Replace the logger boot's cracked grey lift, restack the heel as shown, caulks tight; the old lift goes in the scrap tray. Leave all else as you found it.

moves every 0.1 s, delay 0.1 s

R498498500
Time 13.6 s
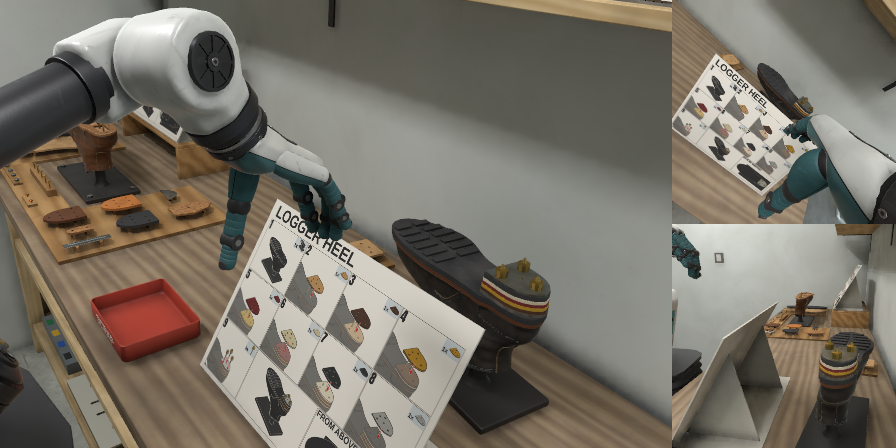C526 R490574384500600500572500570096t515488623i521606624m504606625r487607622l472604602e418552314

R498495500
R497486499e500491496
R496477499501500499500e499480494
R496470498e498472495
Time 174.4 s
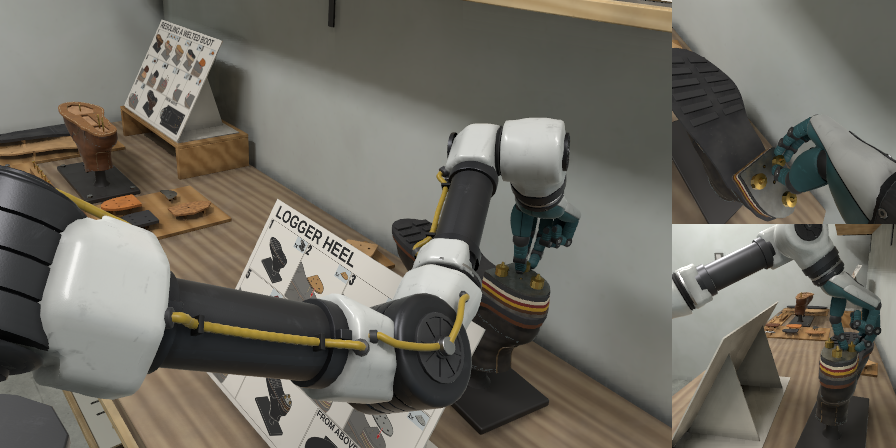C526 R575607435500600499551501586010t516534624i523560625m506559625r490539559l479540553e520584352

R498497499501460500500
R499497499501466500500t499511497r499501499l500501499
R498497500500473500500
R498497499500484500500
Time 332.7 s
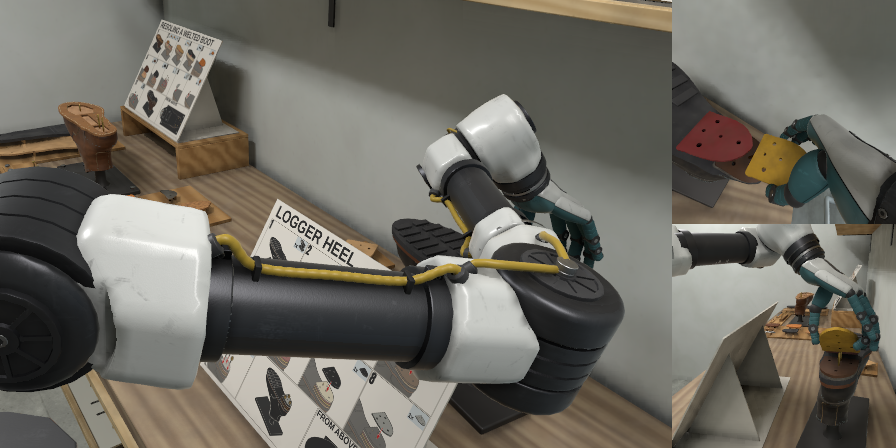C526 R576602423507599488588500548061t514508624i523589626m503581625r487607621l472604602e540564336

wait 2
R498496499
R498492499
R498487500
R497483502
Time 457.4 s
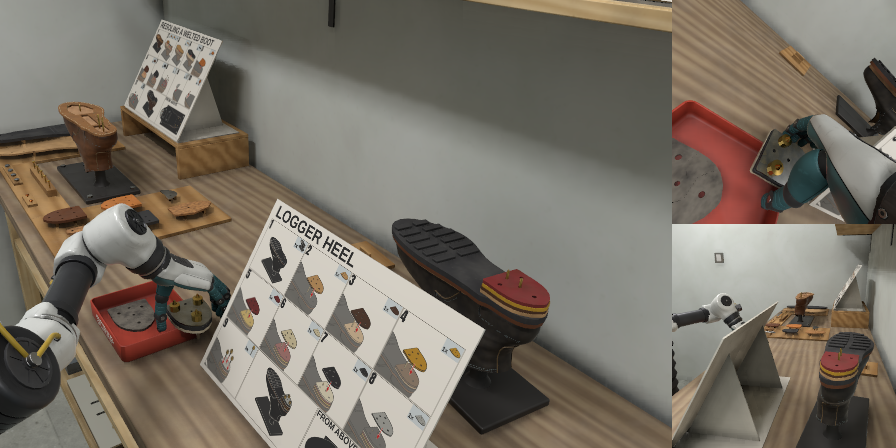C526 R446656465501600501583499556085t515497624i521597625m504597625r488597621l473598606e417612370

hold
R499499501
hold
hold
Rt500509500i500494501m500493500r500503500l500505498
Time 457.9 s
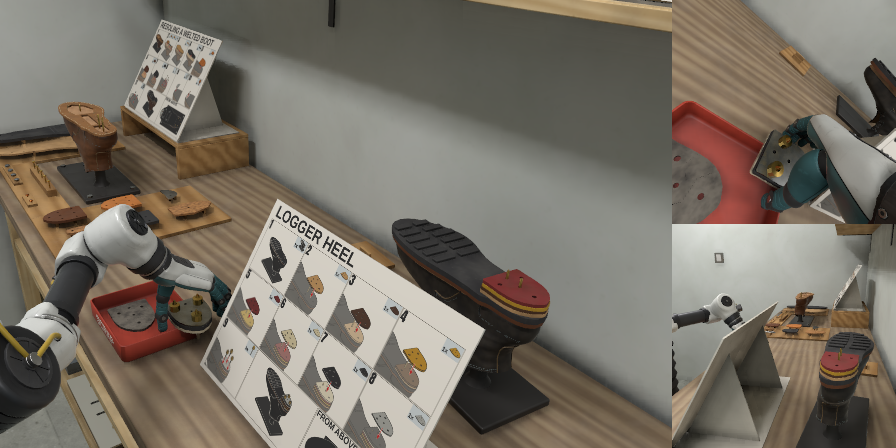C526 R446656466501600501583499556085t515497624i521597625m504597625r488597621l473598606e417612371

hold
Rt500508500m500493500
Rt500505500i500497500m500494500r500502500l500502499
hold
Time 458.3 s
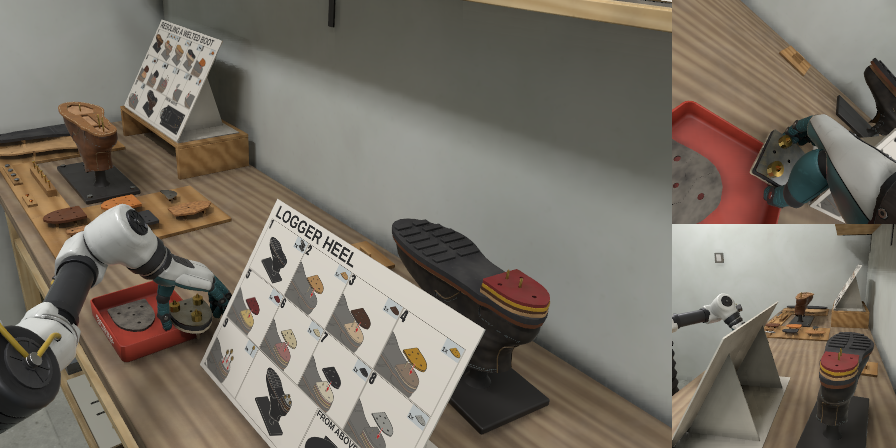C526 R446656466501600501583499556070t515505624i521591626m504590625r488600621l472602603e417612371

Rt500505500r500502500l500501499
Rt500506501i500498500r500502500l500501499
Rt500507501
Rt500507500m500499500r500502500l499502499
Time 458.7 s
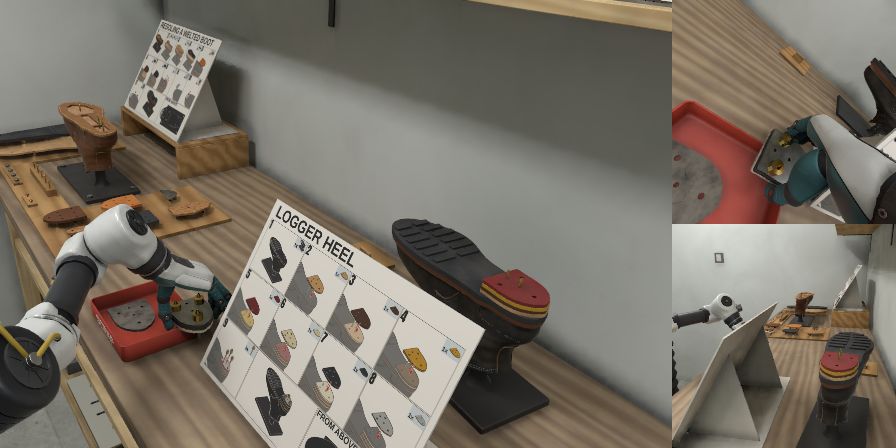C526 R446656466501600501583499556064t515508625i521589626m504587625r488603621l473601604e417612371

Rt500503500i500499500m500497500
Rt500499500m500496500r500502500
Rt500497499m500494499l500502499
Rt500497499i500500499m500494499r500502500
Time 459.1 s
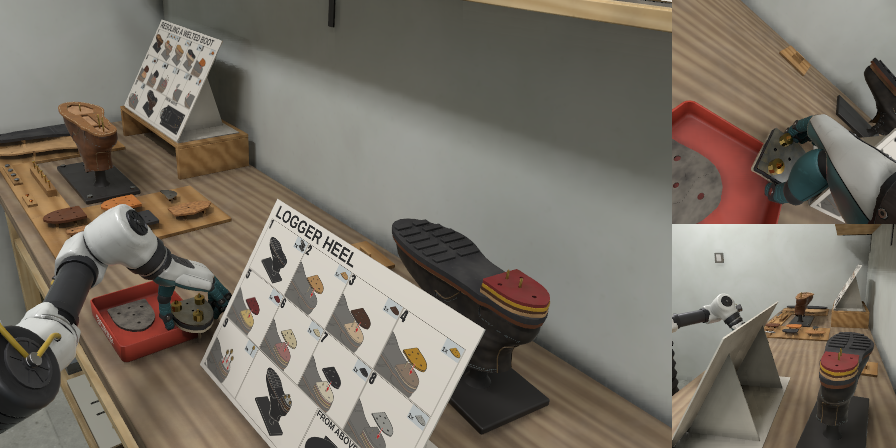C526 R446656466501600501583499556064t515508625i521588626m504586626r487605622l472603603e417612371

R499498500t499498499i500499499
R499496500
R499494500
R498493500
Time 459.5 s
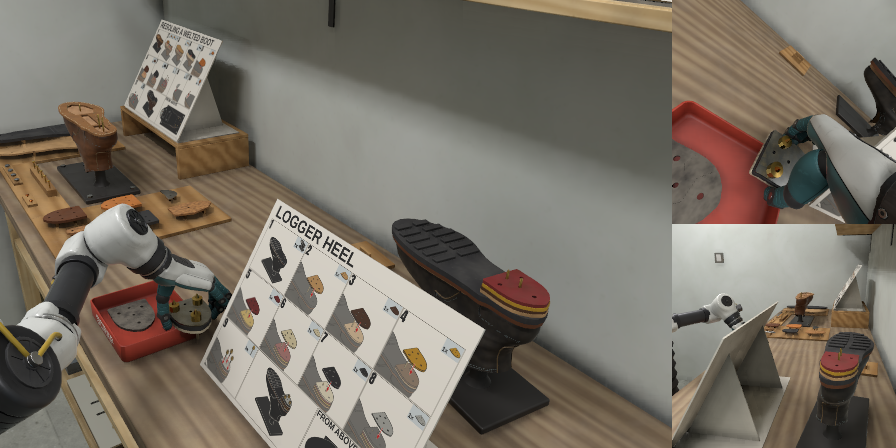C526 R446656466501600501583499556066t515504624i521587625m504583625r487606621l472604602e417612371

R498494500
hold
R499497500
Rt501505501i500498500m500504500
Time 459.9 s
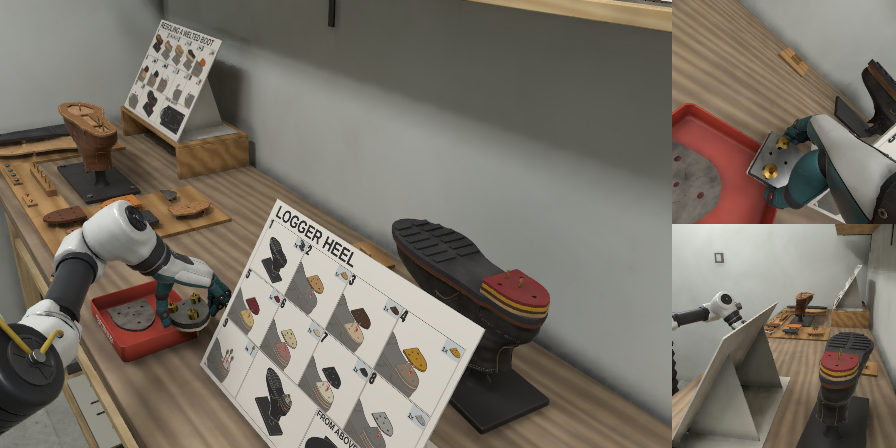C526 R446654465501600501583499556065t514504624i521587625m504583625r487606621l472604602e418611370

Rt502509501m500507500
Rt501496501m500507501
R499499501t502492500m500503500
Rt502488499i500497501m500498500
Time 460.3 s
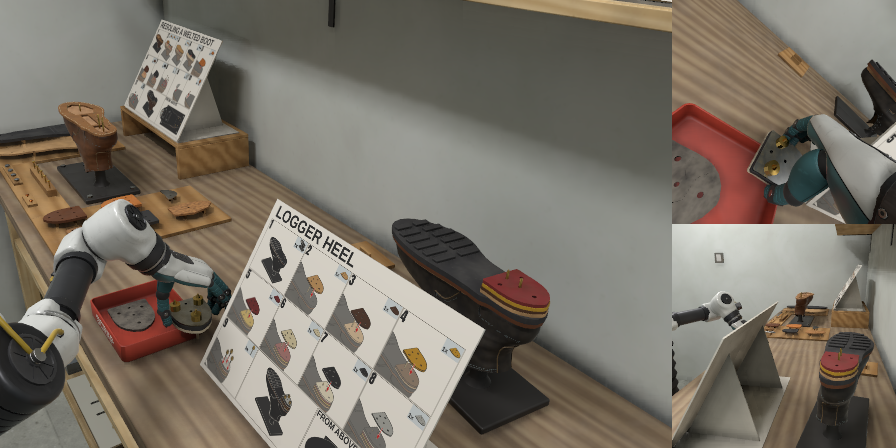C526 R446654465501600501583499556068t515505625i521587625m504589626r487606621l472604602e419611370

Rt500489499m500496500
Rt498494499i500497501
hold
Ri500498500
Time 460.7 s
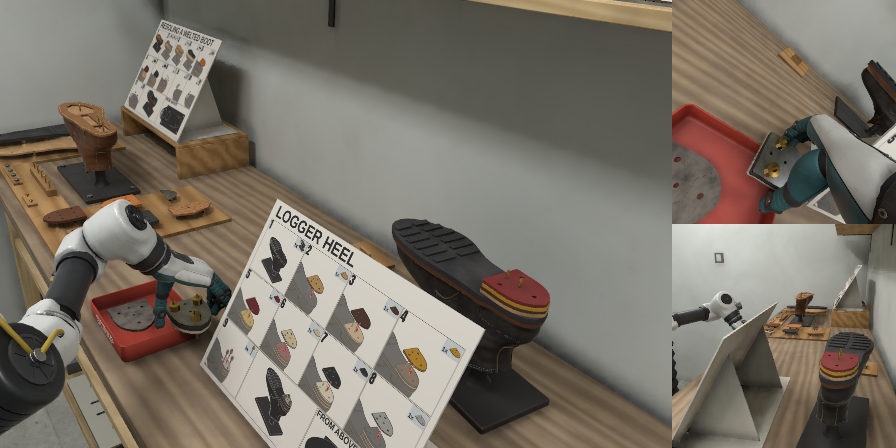C526 R446654466501600501583499556077t515493624i521585626m504586625r487606621l472604602e418611370

Ri500501499
Ri500503499
hold
Rt500501500i500501500
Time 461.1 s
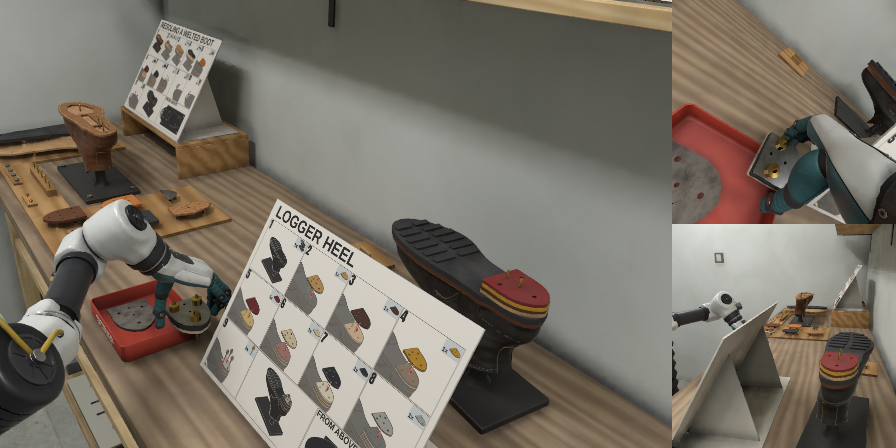C526 R446654465501600501583499556078t515493623i521586625m504586626r487606621l472604602e418611370

Rt500502501i500499500
Rt500502501
Rt500502501
R499500501
R499502501
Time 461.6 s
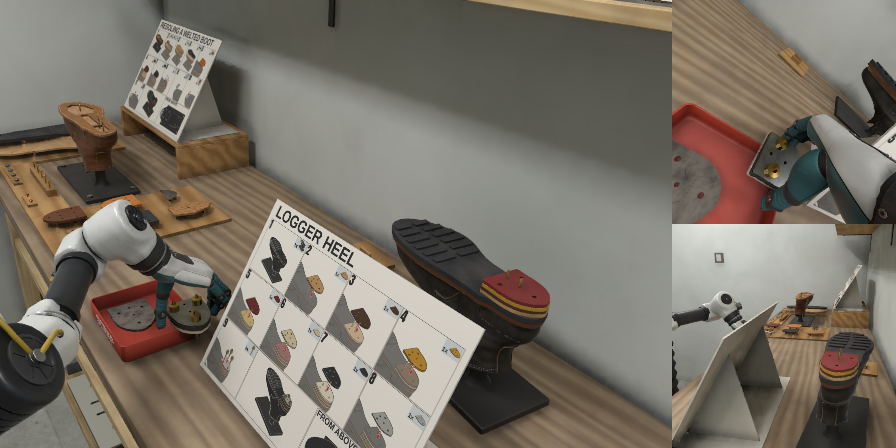C526 R446654465501600501583499556075t515496624i521586625m504586626r487606621l472604602e418611370

R499503501
R499503501
R499502501
hold
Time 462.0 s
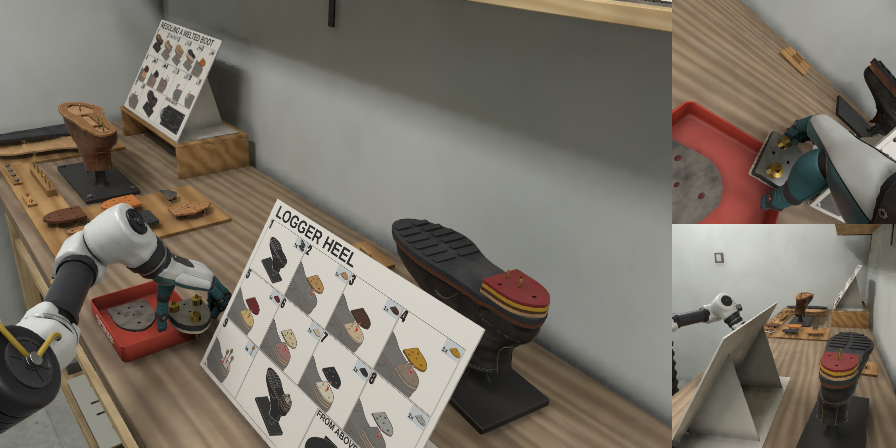C526 R446656466501600501583499556075t515496625i521586625m504586626r487606621l472604602e417612371

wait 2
Rt500502500i500510500m500510500r500492500l500493504
hold
Rr500492500
hold
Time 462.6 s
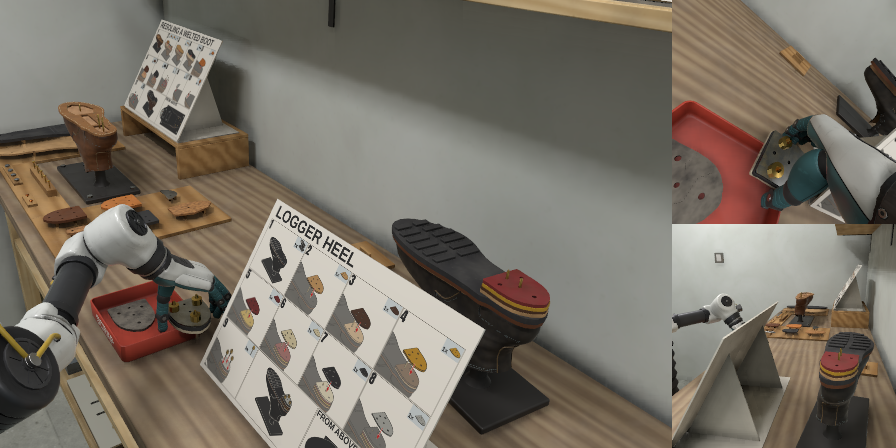C526 R446656466501600501583499556081t515498625i521594625m504593626r487600622l472599605e417613371

R499499500
R499500499
R499501498
hold
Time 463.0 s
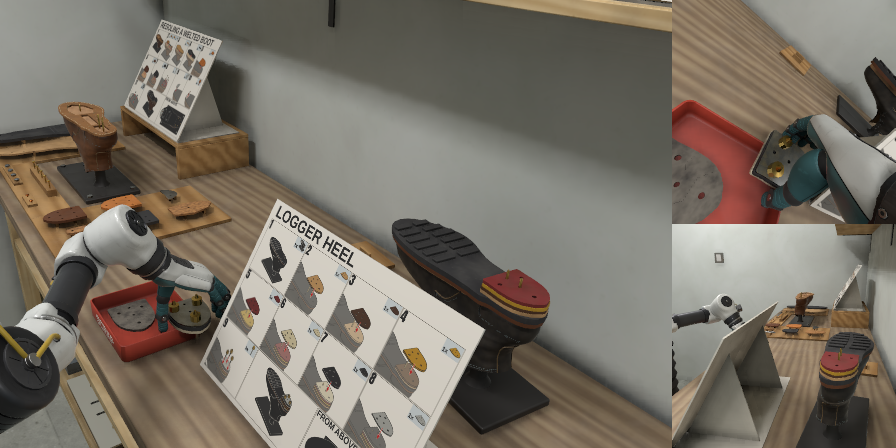C526 R446657465501600501583499556082t515498625i521596625m504596626r488597622l472597606e417612371

hold
hold
Rt499508500i500493501m500493500r500503500l501504498
Rt499511501
Rt499510501i500493501m500493500r500503500l500504498
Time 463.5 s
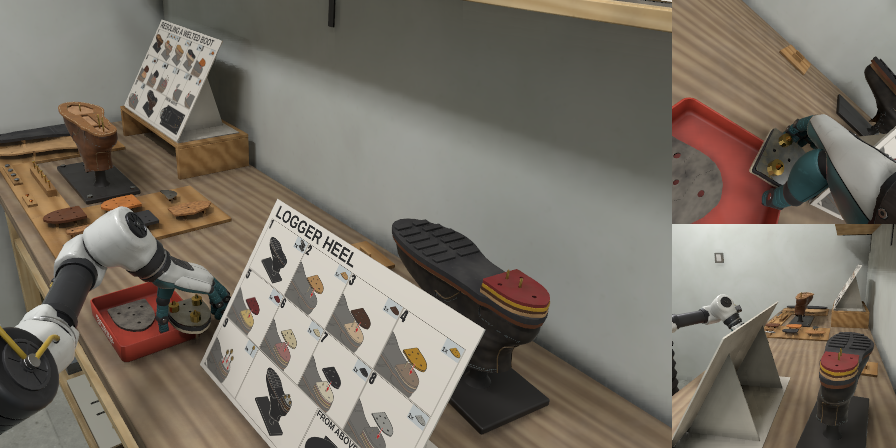C526 R446657465501600501583499556075t514502625i521592626m504592626r487598622l473599605e417612370

Rt500508500i500493501m500494500r500503500l499504498
Rt500506499i500493500m500494499
Rm500494500r500502500
Rt499504500i500494500m500495500r500502500l500501499
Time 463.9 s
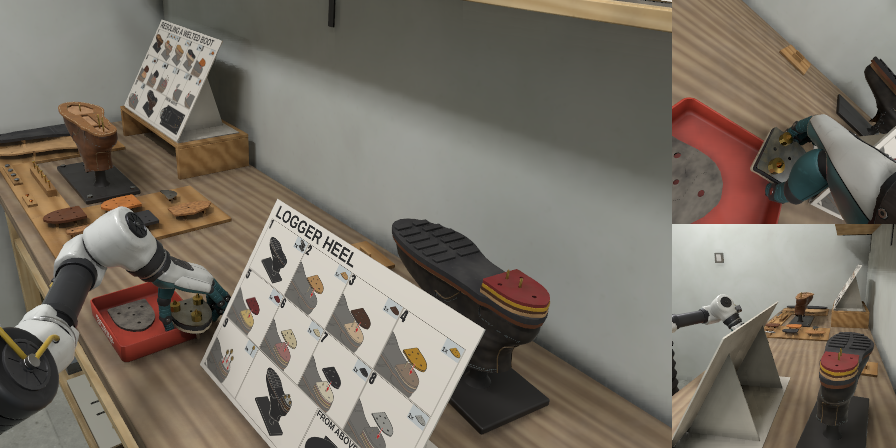C526 R446657465501600501583499556060t514509625i521585626m504584625r487602622l472604603e417612370

Rt498504500i500493500m500496500r500502500
Rm500495500r500502500
Rt499505500m500495500r500502500
Rt500506500i500496500m500495500r500502500l499502499
